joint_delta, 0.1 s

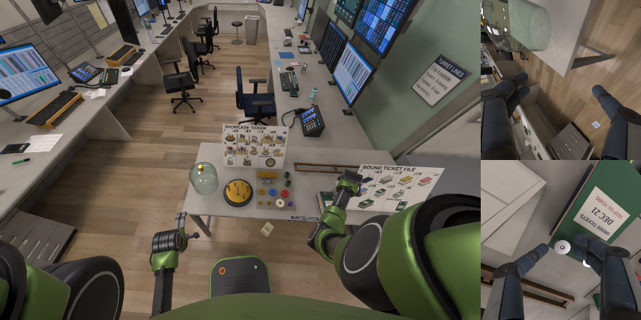R joints 44 14 75 -12 -53 -160, 449 -601 80, -2 4 -100, -49 87 5, 38, tips 0 -28 146, 12 27 146, -12 27 146. L joints 4 -38 129 0 -86 1, 326 241 146, 70 7 -71, -71 -6 -70, 98, tips 0 58 145, 12 -57 146, -12 -57 147. Torso joints 813. Base. Camera 105 -8 959, 58 -5 -81, -9 -100 0

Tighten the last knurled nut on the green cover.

R498501499492497514484t500512500i500488500m500489500 L500500500500500500501t500500500i500499500m500500500 B500500500
